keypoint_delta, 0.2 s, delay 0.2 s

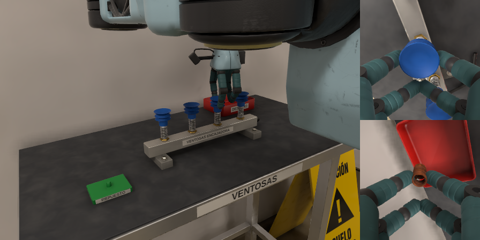R 154 181 948, -16 95 26, 13 28 -95, 10, tips 19 -13 131, 19 13 130, -19 6 127, -19 -6 127. L 107 214 682, -1 100 0, -15 0 99, 31, tips 19 23 130, 19 -24 131, -19 -5 125, -19 5 125. Base. Camera 333, -2 36 93, 100 5 0

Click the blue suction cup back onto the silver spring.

R500500500502503490499497510t500512496i500481490m500490495r500510495 L500513500502500485497500515t500474489i500540479m500518489r500482488 B500500500
